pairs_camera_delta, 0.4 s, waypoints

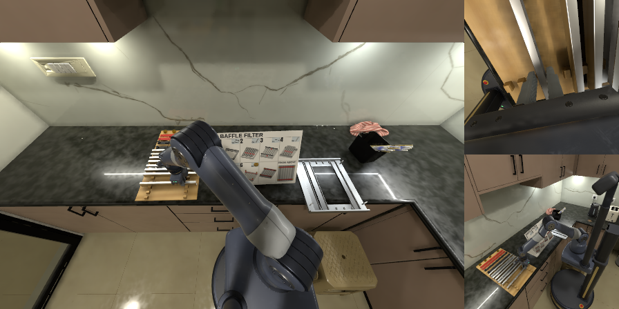R -264 147 832, 0 62 78, -3 -78 62, 19. Base. Head 0 52. Camera 786, 0 -62 -78

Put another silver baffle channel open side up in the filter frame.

position x=+1 y=+2 z=+2 grip=-19 | base forward=+0 left=+0 turn_left=+0.0 | head pan=+0.0 tilt=-0.1
